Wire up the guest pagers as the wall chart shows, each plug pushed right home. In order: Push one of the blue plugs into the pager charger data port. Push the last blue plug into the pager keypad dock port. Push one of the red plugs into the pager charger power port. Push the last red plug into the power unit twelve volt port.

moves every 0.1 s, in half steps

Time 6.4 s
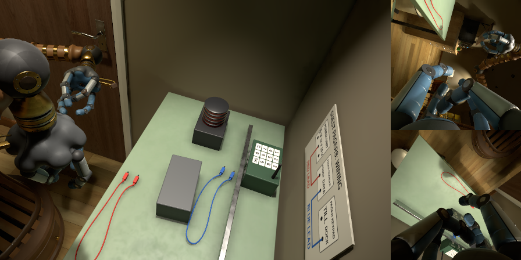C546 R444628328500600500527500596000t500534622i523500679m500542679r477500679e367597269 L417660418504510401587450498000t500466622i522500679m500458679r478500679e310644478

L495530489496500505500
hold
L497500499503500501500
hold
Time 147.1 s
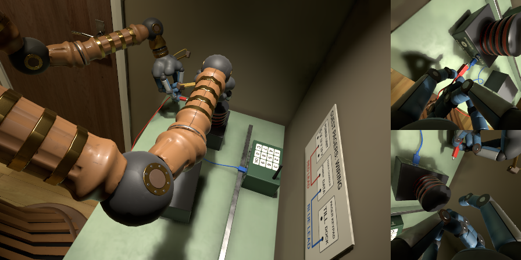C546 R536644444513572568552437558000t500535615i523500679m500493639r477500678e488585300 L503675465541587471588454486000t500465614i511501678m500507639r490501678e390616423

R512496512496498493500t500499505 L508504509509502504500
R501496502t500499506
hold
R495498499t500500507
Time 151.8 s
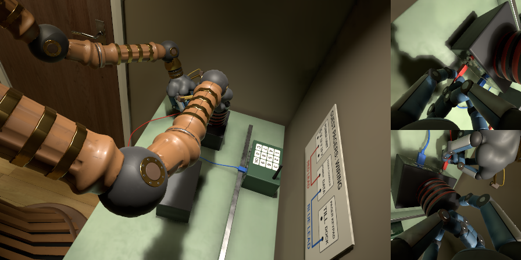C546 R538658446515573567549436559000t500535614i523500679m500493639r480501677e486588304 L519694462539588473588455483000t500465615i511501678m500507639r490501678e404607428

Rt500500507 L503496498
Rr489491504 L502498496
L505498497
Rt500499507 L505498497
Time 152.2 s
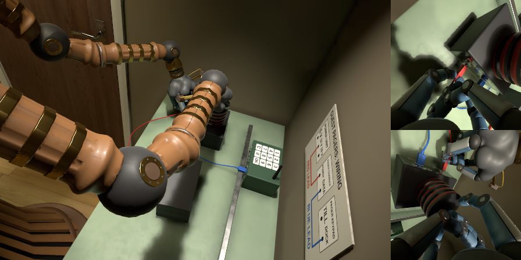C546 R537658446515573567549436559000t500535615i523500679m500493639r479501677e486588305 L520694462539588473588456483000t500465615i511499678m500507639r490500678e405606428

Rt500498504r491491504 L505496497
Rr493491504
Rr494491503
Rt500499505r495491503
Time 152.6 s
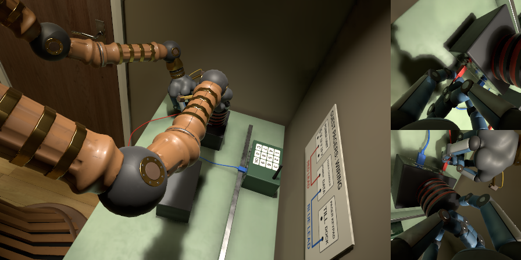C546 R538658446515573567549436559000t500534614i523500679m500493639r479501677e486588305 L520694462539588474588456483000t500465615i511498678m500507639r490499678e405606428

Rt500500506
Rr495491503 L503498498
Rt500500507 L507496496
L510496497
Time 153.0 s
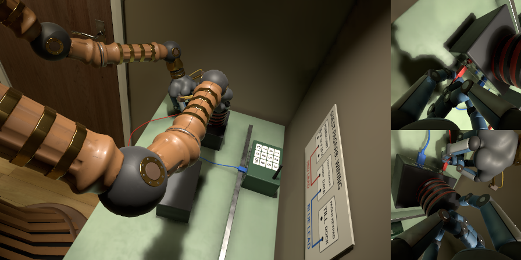C546 R538658446515573567549436559000t500535615i523500679m500493639r480501677e486588304 L521694462539588474588456483000t500465615i511498678m500507639r490498678e406605428

Rt500499507r494491503 L511496495
Rt500498504r493491503 L513496494
L513494494t500501507i489505494r510505494
Rr492491504 L513494494i488508493r512508493
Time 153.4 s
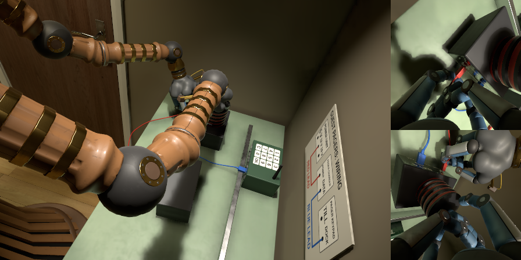C546 R538658446515573567549436559000t500535614i523500679m500493639r480501677e486588305 L522694461539588473588456483000t500465615i511495678m500507639r490496678e407604429

Rt500499505
Rt500499506 Lt500501504i488508493
Rt500500507r492491504 Lr512508493
Rr491491504 Li488508493
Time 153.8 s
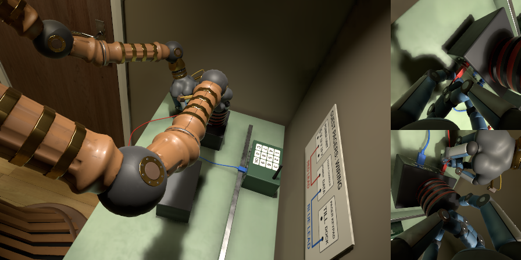C546 R537658446515573567549436559000t500535615i523500679m500493639r479501678e486588305 L522694461539588474588456483000t500465614i511496678m500507639r490497678e407604429

hold
R495510499t500499507
Rt500498504 L509496495
L511496495
Rr490491504 L513496494
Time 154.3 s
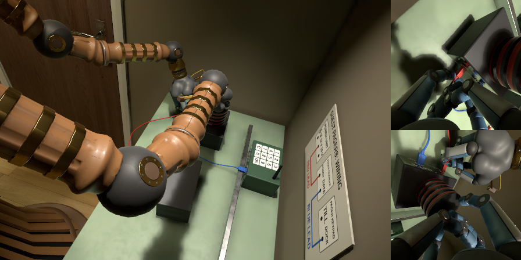C546 R537658446515573567549436559000t500535614i523500679m500493639r479501678e486588304 L522694461539588473588456483000t500465614i510496678m500507639r490497678e408604429

Rt500499505 L513496494
Rt500500506 L513496494
Rr491491504
Rt500500507r492491504
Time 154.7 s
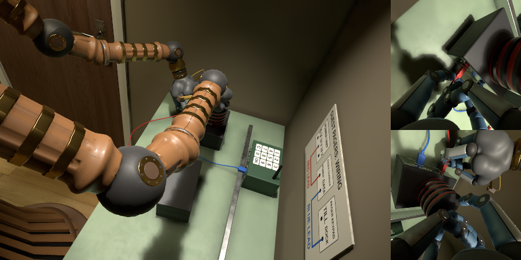C546 R537658446515573567549436559000t500535615i523500679m500493639r479501678e486588304 L523694461539588473588456483000t500465614i510496678m500507639r490496678e408603429

Rr493491503
Rt500499507
Rt500498504r493491503
Rr494491503
hold
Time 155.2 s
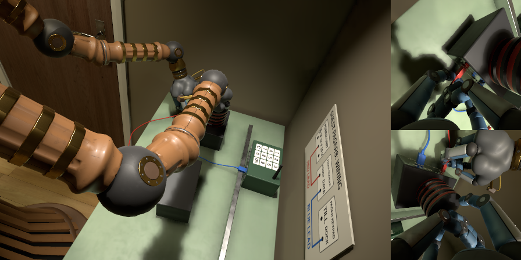C546 R537658446515573567549436559000t500535614i523500679m500493639r479501677e486588304 L523694461539588473588456483000t500465614i510496677m500507639r490496678e408603429

Rt500499505r495491503 L505496497
Rt500499506 L497496499
R495506499t500500507 L495496499
R495500499 L496496498
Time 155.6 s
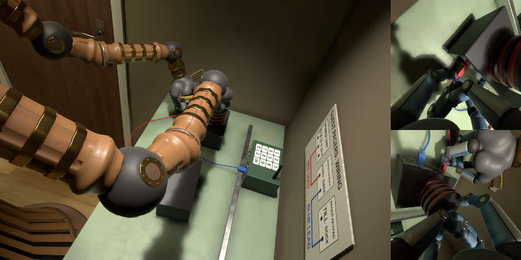C546 R538658446515573567549436559000t500535615i523500679m500493639r481501677e486588304 L522694461539588474588456482000t500465614i510499678m500507639r490500678e407605429

R495488499r491491504
R495478499t500499507r490492504e511486503 L501494497
Rt500498504r490496504
R497494499r497503501
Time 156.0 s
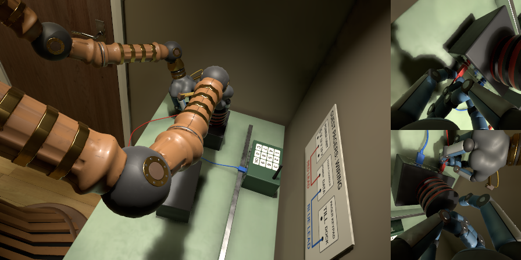C546 R537655446515573566549436559000t500535615i523500679m500493639r471494681e487587303 L521694461539588474588456483000t500465614i510500678m500508639r490501678e406605428

Rr505506498
Rt500499505r508508497
Rt500500506r506504498 Li505500501r495500501
Rr503501499
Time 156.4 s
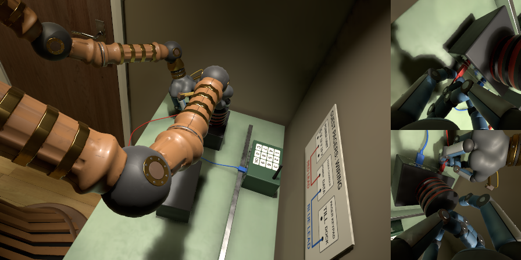C546 R537655446514573566549436559000t500535615i523500679m500493639r477501679e487587304 L521694461539588474588456483000t500465614i511500678m500507639r489501678e406605428

Rt500500507 Li505500501r495500501
Rr500499500 Lt500501505i505501500r495501500
R497498499t500499507 Lt500501506i505501501r495500501
Rt500498505 Li505501500r495500500
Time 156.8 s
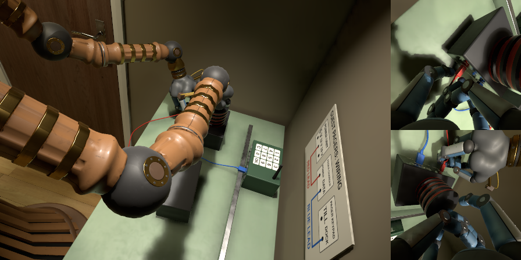C546 R537655446514573567549436559000t500535615i523500679m500494640r478500679e487586304 L522694461539588473588455483000t500465614i518501679m500507639r482501679e406605428

Rt500498504 Lt500500507i505500500r495499500
Lr496499500
Rt500499505
Rt500499506 Lt500502504i501499500
Lm500506491
Rt500500507
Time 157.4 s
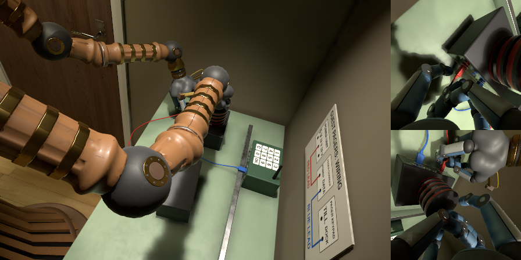C546 R537655446514573567549436559000t500535615i523500679m500493639r478500679e487586304 L522694461539588473588455483000t500465614i522500678m500507639r477500679e406605428

Lt500501505
R497494499 L496494500t500500506
R496480498t500498504 L490478503t500500507
R495464496 L484462505t500500507m500506491
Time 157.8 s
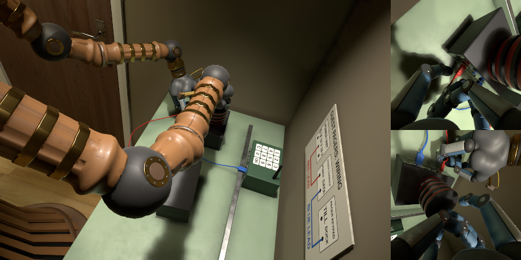C546 R537653446514573567549436559000t500535615i523500679m500494640r478500679e487586303 L521692462539588473588455483000t500465615i522500678m500507639r477500679e405606428

R489450490499498498500 L478452499
R487442482500496496500t500499505 L473452491502506499500t500501507m500506491
R485442476498490492500t500500506e517474474 L475464482508516498500t500502504m500506491
R482446471497482488500e522466468 L479476473514526496500
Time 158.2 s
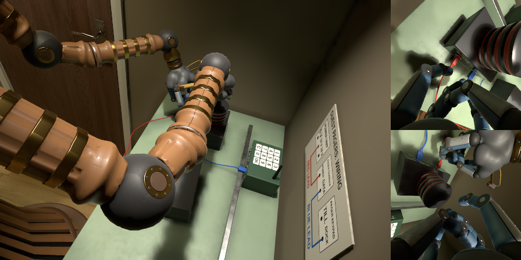C546 R535641442515573566545435562000t500535615i523500679m500493639r478500679e489583297 L516682460539588474586455476000t500465615i522500678m500507640r477500679e399611424

R479438457496474481500t500500507 L476480461519538493500
R473428444494468478500t500499507 L471480448523548491500t500501505
R468422435493464476500 L467482438524550493500t500500506
R467422434494464478500t500498504e518440433 L467486434524550493500t500500507m500506491
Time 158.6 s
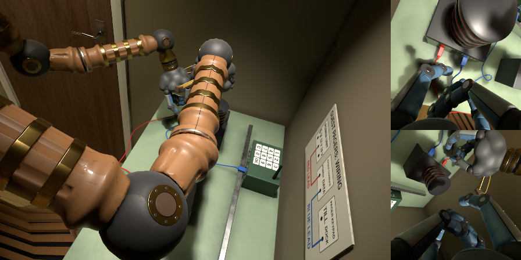C546 R530626430512573567518432571000t500535615i523500679m500493640r478500679e493574283 L511678449536590477570458442000t500465614i522500678m500508639r477500679e390617419

R467428434494464478500m500494491e516438434 L466488432524552493500t500500507
R468432435495464477500e510440435 L468490435522552494500
R468440440495464477500t500499505 L471492436522552494500m500506491
R471446440495464477500t500500506 L472492438520552495500t500501504m500506491
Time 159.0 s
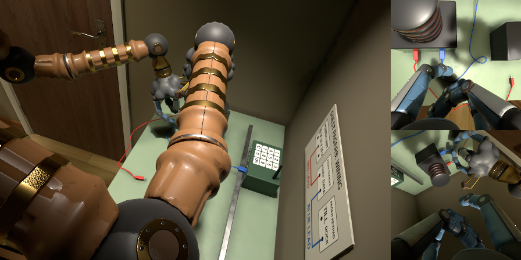C546 R524613417509574567490434574000t500534614i523500679m500493639r478500679e494561267 L505676436533592480543467416000t500465615i522500678m500507640r477500679e382621415

R471454445495464477500 L471494445521552496500
R473462448495464477500t500500507 L473494448521552496500
R475472452497464476500 L475494452519552496500t500501505
R477480455497462476500t500499507 L479494454519552496500t500501506
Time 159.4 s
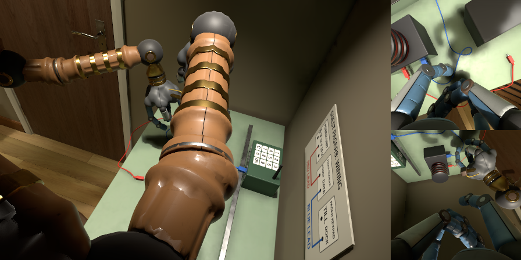C546 R518603403505574567455442568000t500535615i523500679m500493640r478500679e493552254 L499674422529594484499484401000t500465614i522500678m500507639r477500679e376623413

R478486460497464476500t500498504e493466465 L479496457520552497500
R479492461497464476500 L481494460520554497500t500500507m500506491
R480498463500464477500 L480494463518554499500
R483502464500466477500t500499505 L481494465518552499500
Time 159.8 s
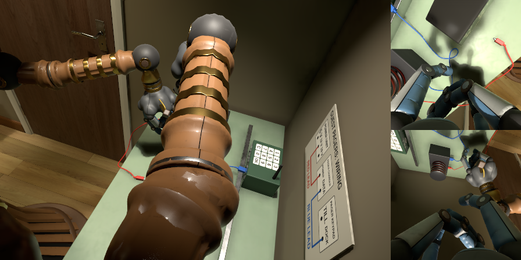C546 R514601394500575567428454552000t500534614i523500679m500493639r478500679e489547246 L494674413525596488458499409000t500465615i522500678m500507640r477500679e374624412

R481504465500466477500t500499506 L483496464518552499500t500501504m500506491
R479506466500464477500t500500507 L481496465516554500500
R481510465500464477500e484490474 L481496465516554500500
R481510465500466477500 L481496465516554500500t500501505
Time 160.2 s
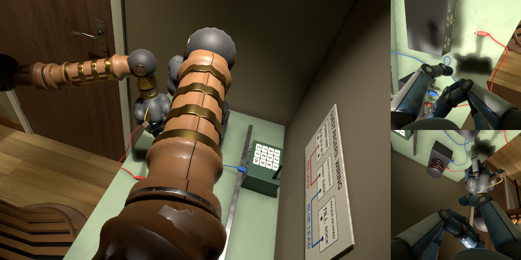C546 R510603386496575566410469530000t500535615i523500679m500493639r478500679e485545239 L491673404522597491425511435000t500465615i522500678m500507639r477500679e372625411

R480510463502466476500 L482494462515554502500t500501506
R478514460502466476500t500498504 L480494459515554502500
R477516455502466476500 L477494455515554502500t500500507m500506491
R475514452502466476500 L474494450514554503500
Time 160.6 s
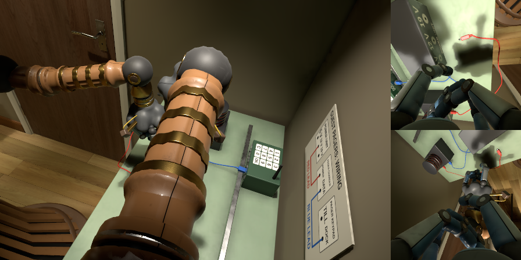C546 R506607377493575566401487504000t500535614i523500679m500493639r478500679e478546231 L486672395517598495405515474000t500465615i522500678m500507639r477500679e372625409

R472516447501468478500t500499505e463498462 L474492446511550503500
R472516447501470483500t500500506 L474494446511544503500t500501504m500506491
R475514455501478486500 L478494452508532502500t500502504
R480512468501486490500t500500507 L483496464504522502500
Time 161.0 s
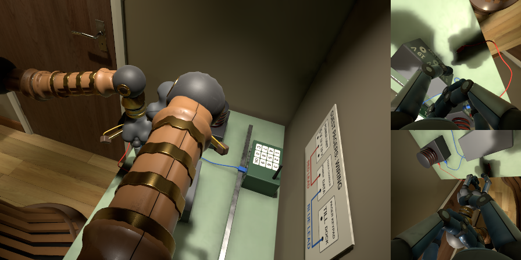C546 R501610366490575566401501484000t500535615i523500679m500493639r478500679e469546223 L482671384515599498401515506000t500465615i522500678m500507640r477500679e371625407

R490504483 L490498483t500501505
Rt500499507 Lt500500506
R498500504t500498504 L498498501500500500500m500506491
Lt500500507
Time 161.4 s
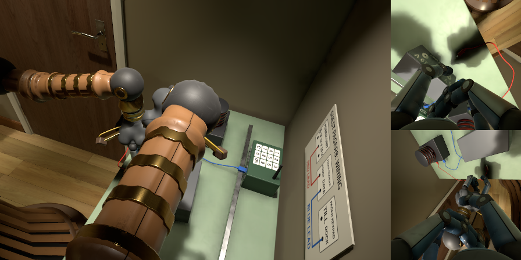C546 R499611363490575566402504480000t500535615i523500679m500493640r478500679e467547221 L480671381514599498402514513000t500465615i522500678m500507639r477500679e372625407

hold
Rt500499505
Rt500499506 L496508500t500501504m500506491
Rt500500507 L493526500t500502504
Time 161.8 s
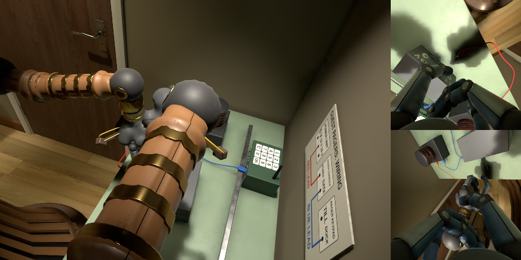C546 R499611363490575566402504480000t500535615i523500679m500493639r478500679e467547221 L480672381514599498402514513000t500465615i522500678m500507640r477500679e371625407

L488548500
L486568499t500501505
L487576498t500500506
Rt500498504 L490572499m500506491
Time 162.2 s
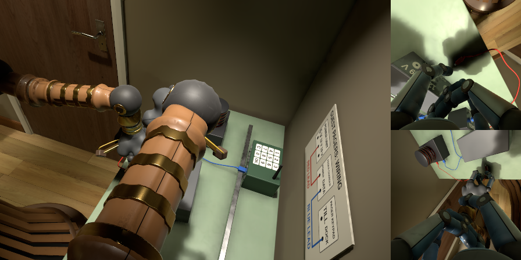C546 R499611363490575565402504480000t500535615i523500679m500494640r478500679e467546221 L478686380513599498402513513000t500465615i522500678m500507639r477500679e368626407

L493562500t500500507
L495552499
Rt500499505 L496538500
Rt500500506 L497524502t500501504m500506491
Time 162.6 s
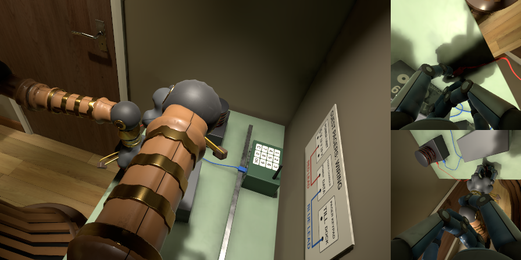C546 R499611363490575565402504480000t500534614i523500679m500493639r478500679e467546221 L478698380513599499402513513000t500465615i522500678m500507640r477500679e367626407

L497514502t500502504
Rt500500507
Lt500501505
Rt500499507 Lt500500506m500506491
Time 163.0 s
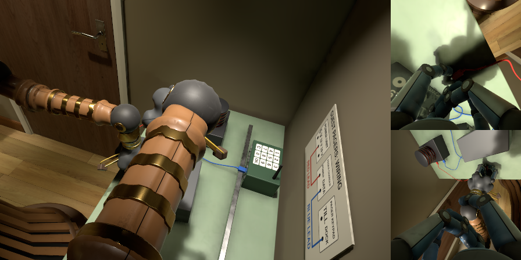C546 R499611363490575566402504480000t500535615i523500679m500493639r478500679e467547221 L478700380513599498402514513000t500466614i522500678m500507639r477500679e366626407

Rt500498504 Li497500501
Lt500500507i495500500r505500500
Li495500500
Rt500499505 Li495500500r505500500
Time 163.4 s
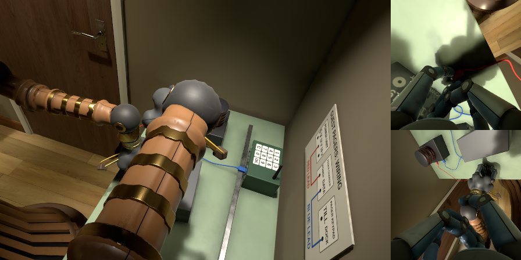C546 R499611363490575566402504480000t500534614i523500679m500493639r478500679e467547221 L478700380514599498402514513000t500465615i518500679m500507640r480500679e366626407

Rt500499506 Lt500501504i494500499m500506491r506500499
Rt500500507 Lt500502504i493500498r507500498
Li492500497r507500498
Lt500501505i492500497r508500497
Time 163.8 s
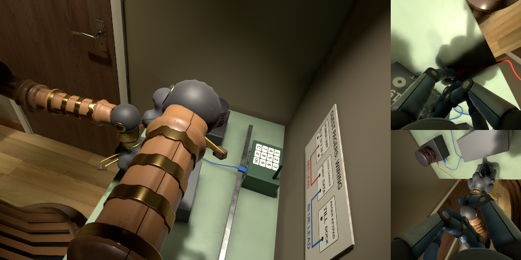C546 R499611363490575566402504480000t500535615i523500679m500493639r478500679e467547221 L478700380514599498402514513000t500466614i513500679m500507639r485500679e366626407

Li491500496
Rt500498504 Lt500500507m500506491r509499496
hold
hold
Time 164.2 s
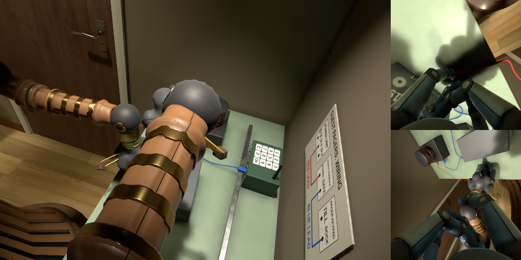C546 R499611363490575566402504480000t500534614i523500679m500493639r478500679e467547221 L478700380514599498402514513000t500465615i513500679m500507639r486500679e366626407

Rt500499505
Rt500500506
R496500505 L498490501
R495506510t500500507 L498474501
R492514521 L499452503
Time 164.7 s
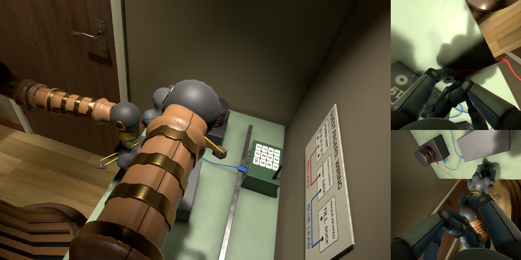C546 R499612364490575566402504480000t500535615i523500679m500493639r478500679e468547222 L478697380514599498402514513000t500465615i513500679m500507640r486500680e366626407

R491522531t500499507 L501432506
R490522534t500498504 L505430511495496499500
R493518530e521510523 L506438517485490495500
R493516527 L513442529476482491500
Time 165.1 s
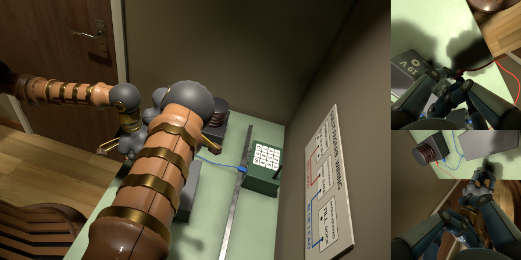C546 R498617370489575566402504480000t500535615i523500679m500493639r478500679e472551227 L479683382516598494402517508000t500465615i513500679m500507639r486500680e366626408

R492518526t500499505 L521440543468476489500
R492518526t500499506 L526440550462476491500
R492516526t500500507 L528446553459476490500
R494516525 L526454550457474491500
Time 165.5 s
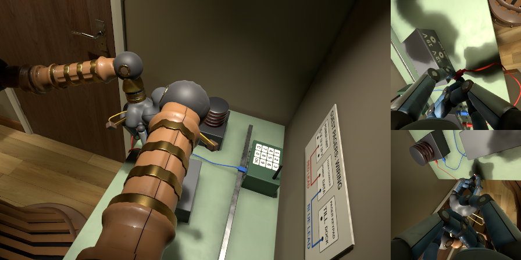C546 R497621376489575566402504480000t500535615i523500679m500493639r478500679e475554231 L485670392527592471404523484000t500465615i513500679m500507640r486500680e364627411

R493514523 L523464545456474494500
R492514521 L519470540457478495500
R492514521t500498504 L515472536456480496500
R492514521 L513474532455480499500
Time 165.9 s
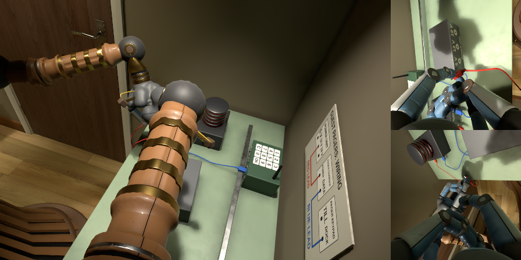C546 R496625381489575566402504480000t500535615i523500679m500493640r478500679e477557235 L490662400537577449410517460000t500465615i513500679m500507639r486499680e363627415

R493514523 L513476529453480500500
R491516524t500499505 L516478530453482500500
R492516526t500500506 L514478531453484503500
R493518527500500500500 L516474535454486505500
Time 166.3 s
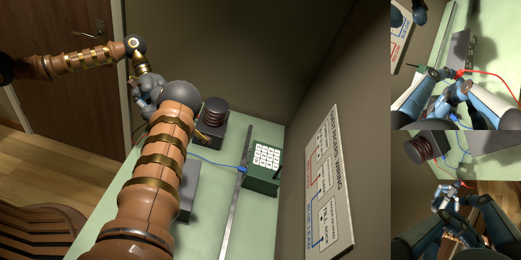C546 R495629386489575565402504480000t500535615i523500679m500493639r478500679e479561240 L495657406544556430416498445000t500465615i513500679m500507640r486499680e366626418

R493520530t500500507 L517470536455490504500
R493520530 L518470534463492504500
R492516526t500499507 L516474530473494505500
R493510516t500498504 L510482520485498502500
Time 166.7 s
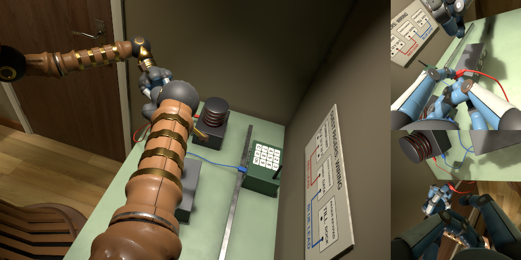C546 R494634393489575565402504479000t500535615i523500679m500494640r478500679e481565246 L499650413548537420421479443000t500465615i513500679m500507639r486499680e372624422

R494502506
hold
Rt500499505
Rt500499506
